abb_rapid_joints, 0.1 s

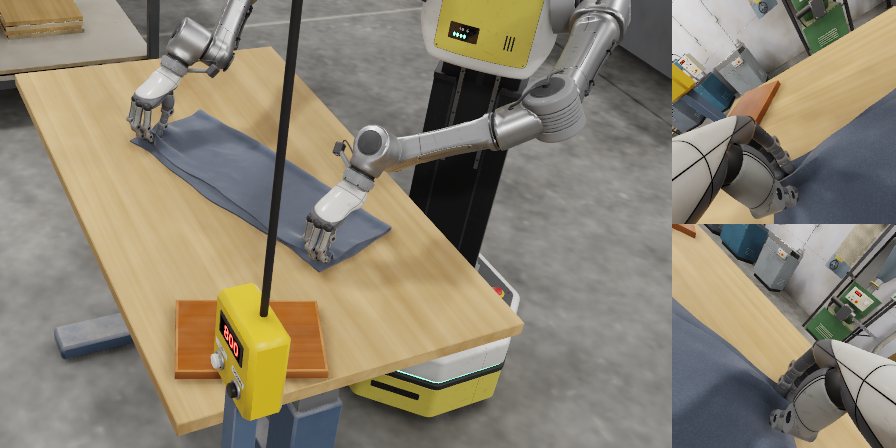R joints -26 68 4 109 36 -45 47, 435 -657 23, 5 -1 -100, 92 -39 5, 14, tips 16 35 134, 25 66 135, 6 65 135, -11 66 131. L joints 82 12 -102 79 40 -51 89, 662 -176 24, 1 0 -100, -92 39 -1, 15, tips 16 -35 134, 25 -66 136, 7 -67 135, -11 -66 132. Torso joints 728. Camera 2057 150 1143, -79 -17 -59, -30 95 13
T_ROB_R: MoveAbsJ [-26.0,67.7,3.8,109.3,35.6,-44.8,47.2], vmax, fine, tool0;
T_ROB_R: g_MoveTo 14.1;
T_ROB_R: Set_thumb [16.0,35.2,134.4];
T_ROB_R: Set_index [24.6,65.5,135.4];
T_ROB_R: Set_middle [6.4,65.4,135.3];
T_ROB_R: Set_ring [-11.1,66.0,131.3];
T_ROB_L: MoveAbsJ [81.5,11.6,-101.8,79.2,40.0,-50.8,89.0], vmax, fine, tool0;
T_ROB_L: g_MoveTo 15.2;
T_ROB_L: Set_thumb [16.0,-34.9,134.2];
T_ROB_L: Set_index [24.9,-65.8,135.5];
T_ROB_L: Set_middle [6.6,-66.8,135.3];
T_ROB_L: Set_ring [-11.2,-65.9,131.6];
Set_torso [727.6];

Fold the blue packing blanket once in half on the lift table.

T_ROB_R: MoveAbsJ [-26.4,67.6,4.1,109.8,35.4,-45.0,47.4], vmax, fine, tool0;
T_ROB_R: g_MoveTo 5.4;
T_ROB_R: Set_thumb [16.9,39.6,134.4];
T_ROB_R: Set_index [24.6,60.5,135.4];
T_ROB_R: Set_middle [6.4,60.4,135.2];
T_ROB_R: Set_ring [-11.1,60.9,131.3];
T_ROB_L: MoveAbsJ [81.6,11.6,-101.8,79.4,40.0,-50.9,89.0], vmax, fine, tool0;
T_ROB_L: g_MoveTo 6.1;
T_ROB_L: Set_thumb [16.8,-38.5,134.3];
T_ROB_L: Set_index [24.9,-60.2,135.6];
T_ROB_L: Set_middle [6.6,-61.7,135.3];
T_ROB_L: Set_ring [-11.2,-59.8,131.6];
